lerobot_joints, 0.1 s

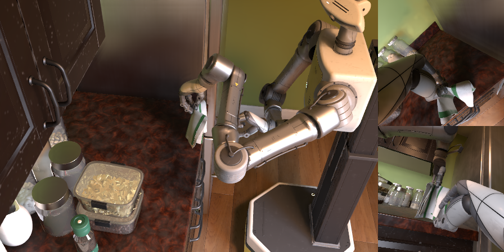R joints 24 10 -88 109 -77 -92 100, 412 104 962, 86 27 -43, 49 -22 85, 15, tips 15 29 134, 16 73 136, 7 47 80, -11 43 71. L joints 64 50 -49 134 57 -100 77, 563 114 1077, -8 1 -100, -99 14 8, 0, tips 17 -41 134, 26 -53 135, 6 -53 135, -11 -51 132. Torso joints 732. Camera 415 1296 2099, 10 -72 -69, -99 -14 1
{"right_j1.pos": 23.5, "right_j2.pos": 9.6, "right_j3.pos": -87.7, "right_j4.pos": 109.4, "right_j5.pos": -77.2, "right_j6.pos": -91.8, "right_j7.pos": 100.0, "right_grip.pos": 14, "right_thumb_x.pos": 15.0, "right_thumb_y.pos": 28.8, "right_thumb_z.pos": 134.4, "right_index_x.pos": 16.4, "right_index_y.pos": 73.2, "right_index_z.pos": 135.6, "right_middle_x.pos": 6.8, "right_middle_y.pos": 46.8, "right_middle_z.pos": 80.2, "right_ring_x.pos": -10.8, "right_ring_y.pos": 43.4, "right_ring_z.pos": 71.0, "left_j1.pos": 64.2, "left_j2.pos": 50.3, "left_j3.pos": -49.2, "left_j4.pos": 133.5, "left_j5.pos": 57.3, "left_j6.pos": -100.4, "left_j7.pos": 76.9, "left_grip.pos": 0, "left_thumb_x.pos": 16.9, "left_thumb_y.pos": -40.6, "left_thumb_z.pos": 134.0, "left_index_x.pos": 25.9, "left_index_y.pos": -53.0, "left_index_z.pos": 135.4, "left_middle_x.pos": 5.8, "left_middle_y.pos": -52.6, "left_middle_z.pos": 135.5, "left_ring_x.pos": -11.1, "left_ring_y.pos": -51.1, "left_ring_z.pos": 131.6, "t1.pos": 731.6}

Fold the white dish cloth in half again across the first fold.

{"right_j1.pos": 23.5, "right_j2.pos": 9.6, "right_j3.pos": -87.6, "right_j4.pos": 109.4, "right_j5.pos": -77.2, "right_j6.pos": -91.8, "right_j7.pos": 100.1, "right_grip.pos": 15, "right_thumb_x.pos": 15.3, "right_thumb_y.pos": 28.8, "right_thumb_z.pos": 134.5, "right_index_x.pos": 16.3, "right_index_y.pos": 72.8, "right_index_z.pos": 135.6, "right_middle_x.pos": 6.7, "right_middle_y.pos": 46.5, "right_middle_z.pos": 80.3, "right_ring_x.pos": -10.9, "right_ring_y.pos": 43.4, "right_ring_z.pos": 71.1, "left_j1.pos": 64.4, "left_j2.pos": 49.9, "left_j3.pos": -49.6, "left_j4.pos": 132.3, "left_j5.pos": 57.5, "left_j6.pos": -100.3, "left_j7.pos": 76.2, "left_grip.pos": 0, "left_thumb_x.pos": 22.9, "left_thumb_y.pos": -84.4, "left_thumb_z.pos": 109.3, "left_index_x.pos": 17.0, "left_index_y.pos": -27.2, "left_index_z.pos": 121.4, "left_middle_x.pos": 5.2, "left_middle_y.pos": -37.8, "left_middle_z.pos": 126.9, "left_ring_x.pos": -11.1, "left_ring_y.pos": -51.9, "left_ring_z.pos": 131.4, "t1.pos": 731.6}
